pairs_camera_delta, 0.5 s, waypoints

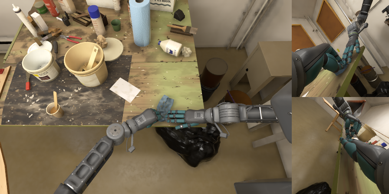R 196 129 849, -15 34 93, -98 -18 -9, 30, tips 56 104 74, 27 143 97, 4 154 101, -17 145 97. L 65 98 809, 59 1 81, -62 65 44, 0, tips 16 -43 123, 19 -54 125, 6 -45 63, -10 -43 56. Base. Camera 1587, -4 -46 -89

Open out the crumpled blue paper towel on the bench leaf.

R: position x=+7 y=+8 z=+11 rotation rx=-1.2 ry=+4.1 rz=-1.7 grip=-15 thumb thumb_x=+0 thumb_y=+1 thumb_z=+0 index index_x=-1 index_y=-1 index_z=+1 middle middle_x=+4 middle_y=-29 middle_z=+23 ring ring_x=+0 ring_y=+0 ring_z=+0 | L: position x=-6 y=+0 z=+1 rotation rx=-0.1 ry=+0.0 rz=+0.0 grip=+1 thumb thumb_x=+1 thumb_y=-17 thumb_z=-7 index index_x=+1 index_y=+19 index_z=-9 middle middle_x=+0 middle_y=+0 middle_z=+0 ring ring_x=+0 ring_y=+0 ring_z=+0 | base forward=+0 left=+0 turn_left=+0.0
